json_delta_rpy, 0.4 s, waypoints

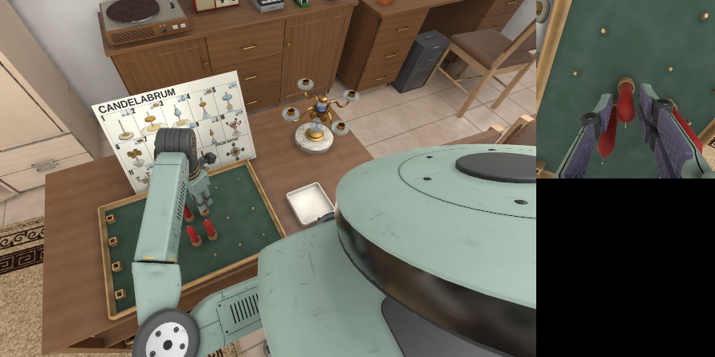R 523 261 89, 1 0 -100, -84 -54 -1, 32. Base. Camera 112 205 763, 52 -19 -83, -33 -94 2

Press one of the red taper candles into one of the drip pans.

{"arm": {"position": {"x": -0.8, "y": 0.1, "z": -32.4}, "rotation": {"roll": 0.0, "pitch": -0.1, "yaw": 0.0}}, "base": {"forward": -0.1, "left": 0.0, "turn_left": 0.0}}
